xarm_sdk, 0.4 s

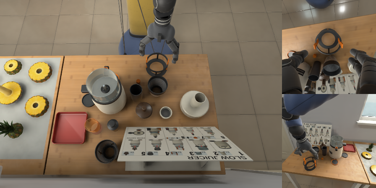R 580 51 136, 19 -1 -98, 19 98 3, 130, tips 0 -77 176, 15 75 178, -15 76 178. Base. Camera 1046 -14 855, -35 -2 -94, -1 100 -2
arm.set_servo_cartesian([580.4, 50.5, 135.8, 178.3, 11.1, 168.5])
arm.set_gripper_position(727)
arm.move_thumb(0.0, -77.3, 176.3)
arm.move_index(15.2, 75.4, 178.1)
arm.move_middle(-15.2, 75.6, 177.9)
base.move(0.0, 0.0, 0.0)

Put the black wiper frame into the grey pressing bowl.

arm.set_servo_cartesian([580.2, 49.8, 122.1, 178.2, 11.1, 168.6])
arm.set_gripper_position(731)
arm.move_thumb(0.0, -77.5, 176.2)
arm.move_index(15.2, 76.4, 178.3)
arm.move_middle(-15.2, 75.6, 177.4)
